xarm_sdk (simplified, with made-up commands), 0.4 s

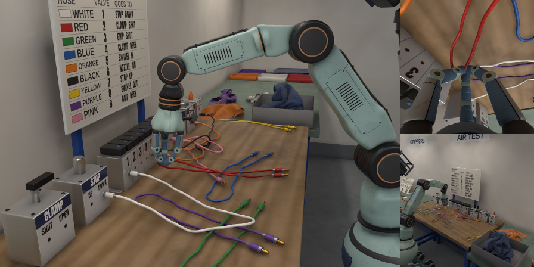R 546 131 85, 10 6 -99, -47 88 0, 0, tips 0 -11 145, 5 0 147, -5 -1 147. Base. Camera 179 999 461, 28 -91 -30, -96 -29 -1
arm.set_servo_cartesian([546.0, 131.4, 85.2, 179.8, 6.9, -152.0])
arm.set_gripper_position(0)
arm.move_thumb(0.0, -10.7, 145.2)
arm.move_index(4.8, -0.2, 146.9)
arm.move_middle(-4.5, -1.3, 146.9)
base.move(0.0, 0.0, 0.0)

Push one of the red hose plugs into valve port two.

arm.set_servo_cartesian([534.1, 198.0, 91.0, 179.6, 9.8, -136.5])
arm.set_gripper_position(282)
arm.move_thumb(0.0, 16.7, 126.0)
arm.move_index(-33.4, -20.0, 107.9)
arm.move_middle(34.3, -20.4, 107.9)
base.move(0.2, 0.0, 0.0)
